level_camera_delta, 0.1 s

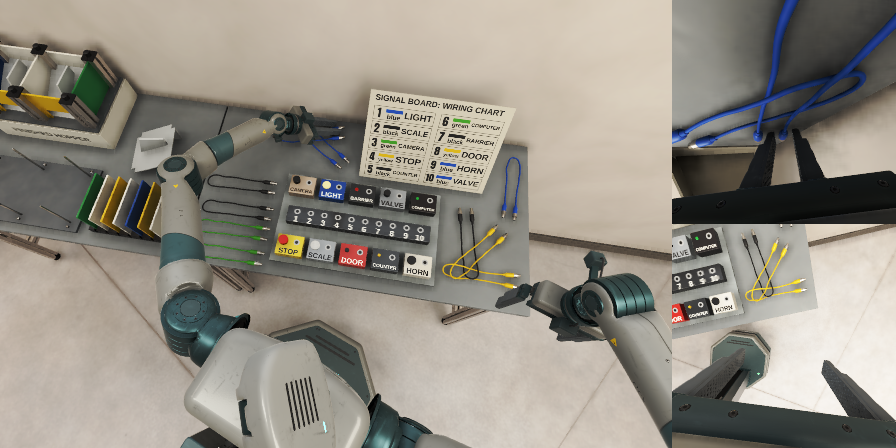R 420 827 90, 0 100 0, 87 0 -49, 128. L -7 1141 794, 75 58 33, -41 0 91, 28. Base. Camera 1157, 0 94 35, 100 0 0

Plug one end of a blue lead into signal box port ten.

R500500500 L500501500500500500472 B500500500
